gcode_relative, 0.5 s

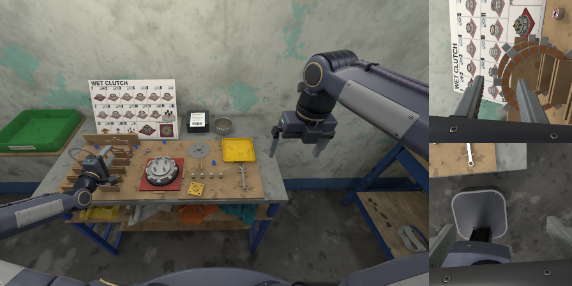R 390 -217 337, 0 0 -100, 0 -100 0, 110. L 568 413 140, 99 -7 -14, -13 3 -99, 39. Base. Camera 53 0 723, 70 -1 -72, -1 -100 0

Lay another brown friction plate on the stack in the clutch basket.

T2 G91 G1 X1.9 Y6.3 Z-5.9 A-1.2 B-6.2 C3.1 S39.3
